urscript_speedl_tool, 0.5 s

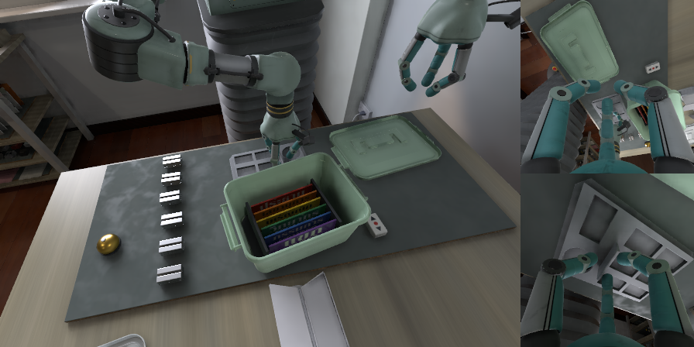R 19 508 484, 0 100 0, -98 0 -21, 32, tips 0 -24 146, 21 12 146, -21 12 146. L 295 293 452, 0 100 0, 35 0 -94, 23, tips 0 20 146, 17 -10 146, -17 -10 146. Base. Camera 554, -5 76 64, 100 7 0

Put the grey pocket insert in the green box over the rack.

speedl(in_tool([0.000, 0.000, 0.001, 0.00, 0.00, 0.00]), a=5) # right
rq_move(237) # right
set_thumb([0.000, 0.023, 0.000]) # right
set_index([-0.021, -0.013, 0.000]) # right
set_middle([0.020, -0.012, 0.000]) # right
speedl(in_tool([0.000, 0.000, 0.000, 0.00, 0.00, 0.00]), a=5) # left
rq_move(213) # left
set_thumb([0.000, 0.000, 0.000]) # left
set_index([0.000, 0.000, 0.000]) # left
set_middle([0.000, 0.000, 0.000]) # left
set_base([0.000, 0.000, 0.000])
